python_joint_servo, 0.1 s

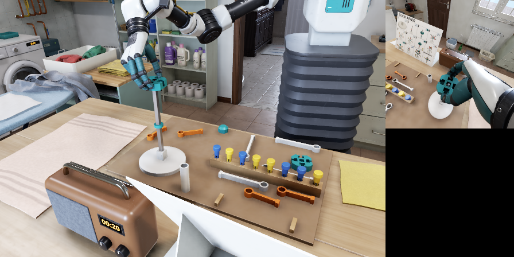R joints 35 56 75 72 -78 7, 528 -528 284, 8 42 -90, 99 -16 2, 52, tips 15 13 124, 23 80 126, 8 80 125, -10 43 56, -22 42 51. Torso joints 463. Base. Camera 1229 -232 553, -84 -23 -49, -24 97 -4
arm.servo_j([0.614, 0.978, 1.315, 1.263, -1.358, 0.118])
arm.gripper.move(0.052)
arm.move_thumb(0.015, 0.013, 0.124)
arm.move_index(0.023, 0.080, 0.126)
arm.move_middle(0.008, 0.080, 0.125)
arm.move_ring(-0.010, 0.043, 0.056)
arm.move_little(-0.022, 0.042, 0.051)
torso.move(0.463)
base.move(0.000, 0.000, 0.000)

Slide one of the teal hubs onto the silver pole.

arm.servo_j([0.601, 0.976, 1.312, 1.266, -1.344, 0.112])
arm.gripper.move(0.037)
arm.move_thumb(0.016, 0.030, 0.122)
arm.move_index(0.023, 0.067, 0.123)
arm.move_middle(0.008, 0.075, 0.124)
arm.move_little(-0.021, 0.041, 0.051)
